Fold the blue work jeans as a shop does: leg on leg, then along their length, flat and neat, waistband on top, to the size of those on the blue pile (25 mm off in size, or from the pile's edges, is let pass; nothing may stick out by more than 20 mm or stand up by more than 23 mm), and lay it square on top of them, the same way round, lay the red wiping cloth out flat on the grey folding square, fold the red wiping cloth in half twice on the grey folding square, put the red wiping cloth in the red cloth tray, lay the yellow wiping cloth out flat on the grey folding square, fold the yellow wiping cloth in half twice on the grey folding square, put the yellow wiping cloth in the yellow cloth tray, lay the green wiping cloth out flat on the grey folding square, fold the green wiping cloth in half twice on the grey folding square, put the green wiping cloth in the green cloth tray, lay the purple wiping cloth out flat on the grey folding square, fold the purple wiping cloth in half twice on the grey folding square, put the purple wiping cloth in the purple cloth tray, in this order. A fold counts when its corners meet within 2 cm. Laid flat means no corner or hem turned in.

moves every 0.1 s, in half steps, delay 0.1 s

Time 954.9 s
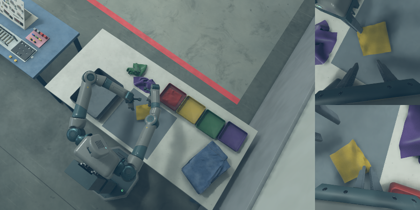C570 R505999447485596477552528581022e508957380 L466999439508599506507505400070e388919453

R510496509512500492507e522478490
R510496509515500492500
R509494508517500491500
R506482505517500491500 L500496497
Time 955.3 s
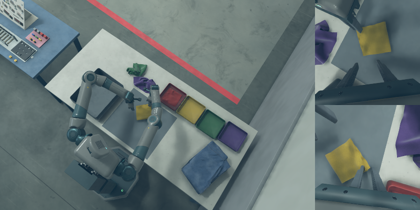C570 R507999449489598483553520583028e513953379 L466999439508599506507505400070e388920453

R504470501517500491504
R504456498517500491500
R506446497517500491500
R504446496512500492500
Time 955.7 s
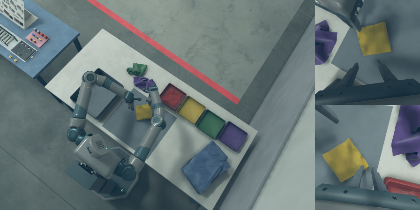C570 R508999450495600492553510584032e520946375 L466999439508599506507505400070e387920453

R504452496510500495500
R501468496
R501482496503500500505
hold
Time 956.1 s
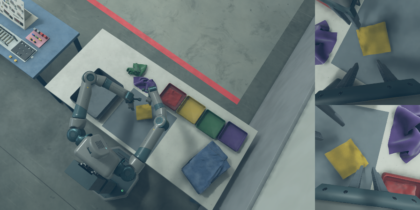C570 R508999450498600497554504584032e525938372 L466999439508599506507505400070e387920453

hold
R500498497500500500497
hold
R500498497
